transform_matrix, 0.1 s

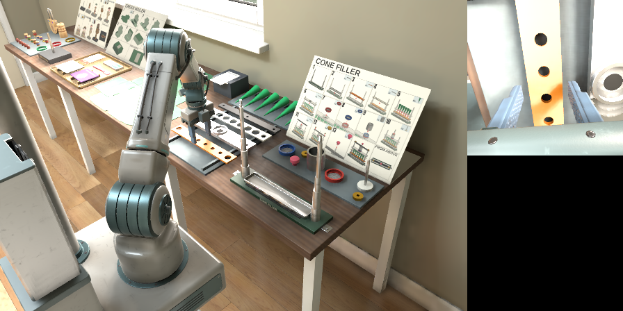R 504 396 52, 0 0 -100, 100 1 0, 55. Base. Camera -185 -634 832, 51 64 -58, 74 -66 -7
matrix: -0.015 1.000 -0.001 0.504 1.000 0.015 -0.002 0.396 -0.002 -0.001 -1.000 0.052; gripper: 0.055
base: 0.000 0.000 0.000

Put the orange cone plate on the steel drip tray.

matrix: -0.015 1.000 0.000 0.504 1.000 0.015 -0.001 0.396 -0.001 0.000 -1.000 0.034
